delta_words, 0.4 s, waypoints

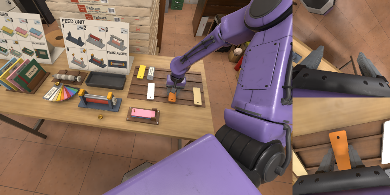R 153 598 434, 0 100 0, -99 0 14, 39. L -516 364 26, 0 100 0, -89 0 -45, 94. Base. Head -27 56. Camera 617, 0 83 56, 100 0 0

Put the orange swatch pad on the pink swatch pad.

R up 12 near 1 cw 1 close 5 L right 0 B500500500
